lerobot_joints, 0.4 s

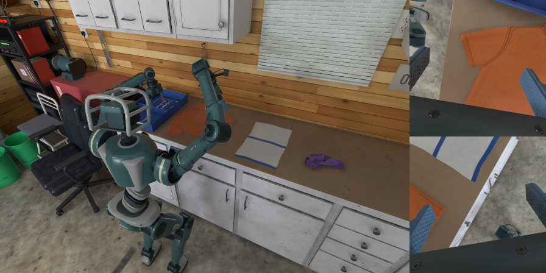R joints 170 43 -124 89 -67 115 -101, 365 -334 437, 31 -35 -88, -76 -65 -1, 110. L joints 113 38 -88 78 109 -106 -44, 503 206 234, -1 -9 -100, 100 2 -1, 110. Torso joints 358. Base. Camera -501 -713 984, 68 38 -63, 46 -89 -5
{"right_j1.pos": 169.9, "right_j2.pos": 42.8, "right_j3.pos": -123.8, "right_j4.pos": 89.3, "right_j5.pos": -67.0, "right_j6.pos": 114.9, "right_j7.pos": -101.3, "right_grip.pos": 100, "left_j1.pos": 112.9, "left_j2.pos": 37.6, "left_j3.pos": -87.5, "left_j4.pos": 77.6, "left_j5.pos": 109.4, "left_j6.pos": -106.5, "left_j7.pos": -44.4, "left_grip.pos": 100, "t1.pos": 358.4, "forward.pos": 0.0, "left.pos": 0.0, "turn_left.pos": 0.0}

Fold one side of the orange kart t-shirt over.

{"right_j1.pos": 169.8, "right_j2.pos": 42.9, "right_j3.pos": -123.8, "right_j4.pos": 89.5, "right_j5.pos": -67.0, "right_j6.pos": 114.9, "right_j7.pos": -101.2, "right_grip.pos": 100, "left_j1.pos": 115.2, "left_j2.pos": 35.0, "left_j3.pos": -91.2, "left_j4.pos": 76.4, "left_j5.pos": 108.5, "left_j6.pos": -106.4, "left_j7.pos": -46.2, "left_grip.pos": 100, "t1.pos": 359.2, "forward.pos": 0.0, "left.pos": 0.1, "turn_left.pos": 0.0}
